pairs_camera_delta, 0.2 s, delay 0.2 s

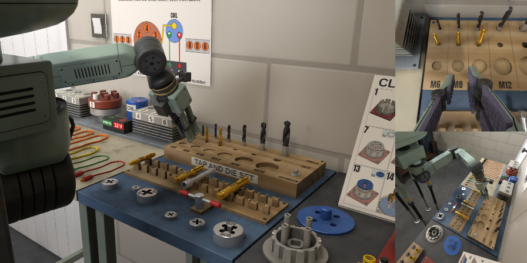R -27 -2 1075, 32 68 66, 79 19 -58, 21. Base. Camera 416, 1 -95 -30

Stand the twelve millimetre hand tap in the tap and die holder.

position x=-41 y=-1 z=-3 rotation rx=-15.1 ry=-3.4 rz=+11.2 | base forward=+0 left=+0 turn_left=+0.0
